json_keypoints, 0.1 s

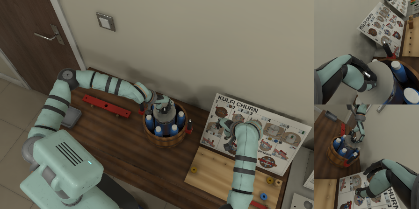R 585 -246 289, 0 1 -100, 48 88 1, 40, tips 12 13 105, 17 65 105, 3 65 105. L 565 39 202, -5 -15 -99, -92 40 -1, 23, tips 13 -20 104, 18 -56 105, 4 -55 105. Base. Camera 64 -359 1352, 38 33 -86, 61 -79 -4
{"right": {"points": [585.2, -246.7, 409.2, 571.1, -272.0, 289.0, 599.5, -219.4, 289.4], "thumb": [12.2, 12.8, 104.7], "index": [17.4, 65.2, 105.3], "middle": [3.2, 65.3, 105.1]}, "left": {"points": [571.5, 56.7, 320.3, 545.6, 47.4, 201.5, 584.7, 30.2, 202.1], "thumb": [12.8, -20.1, 104.3], "index": [17.9, -55.7, 105.1], "middle": [3.7, -55.1, 105.1]}, "base": [0.0, 0.0, 0.000]}

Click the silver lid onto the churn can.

{"right": {"points": [585.3, -246.3, 409.2, 571.1, -271.7, 289.0, 599.5, -219.1, 289.4], "thumb": [12.3, 13.0, 104.7], "middle": [3.2, 64.9, 105.0]}, "left": {"points": [571.4, 57.2, 301.7, 552.3, 44.8, 183.1, 578.1, 33.4, 183.4], "thumb": [14.3, -38.1, 99.3], "index": [16.9, -45.3, 101.7], "middle": [3.8, -48.5, 102.7]}}
